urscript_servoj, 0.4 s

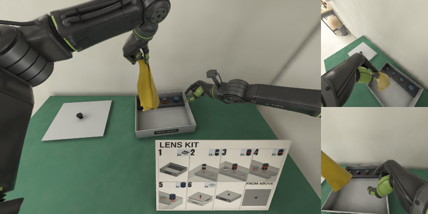R joints 96 56 -110 107 -126 25 -81, 557 -146 209, 11 67 -74, 99 -15 1, 25, tips 15 19 124, 15 74 125, 6 44 74, -10 40 66, -21 39 59. L joints 108 12 -85 79 71 -109 139, 570 45 384, 30 -26 -92, -34 -93 16, 0, tips 14 -39 126, 18 -53 126, 7 -45 63, -10 -43 56, -22 -42 51. Torso joints 473. Base. Camera 104 -4 621, 68 -2 -73, -3 -100 0
servoj([1.6722, 0.9830, -1.9250, 1.8660, -2.2061, 0.4425, -1.4162]) # right
rq_move(188) # right
set_thumb([0.015, 0.019, 0.124]) # right
set_index([0.015, 0.074, 0.125]) # right
set_middle([0.006, 0.044, 0.074]) # right
set_ring([-0.010, 0.040, 0.066]) # right
set_little([-0.021, 0.039, 0.059]) # right
servoj([1.8805, 0.2072, -1.4758, 1.3743, 1.2310, -1.9109, 2.4180]) # left
rq_move(255) # left
set_thumb([0.014, -0.039, 0.126]) # left
set_index([0.018, -0.053, 0.126]) # left
set_middle([0.007, -0.045, 0.063]) # left
set_ring([-0.010, -0.043, 0.056]) # left
set_little([-0.022, -0.042, 0.051]) # left
set_torso([0.473])
set_base([0.000, 0.000, 0.0000])

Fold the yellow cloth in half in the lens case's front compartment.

servoj([1.6710, 0.9829, -1.9246, 1.8662, -2.2075, 0.4427, -1.4155]) # right
rq_move(189) # right
set_thumb([0.015, 0.018, 0.124]) # right
set_ring([-0.010, 0.041, 0.066]) # right
servoj([1.9534, 0.0740, -1.5859, 1.0576, 1.4509, -1.9470, 2.4760]) # left
set_thumb([0.016, -0.054, 0.121]) # left
set_index([0.019, -0.039, 0.122]) # left
set_little([-0.021, -0.042, 0.051]) # left
set_base([0.000, 0.000, 0.0001])
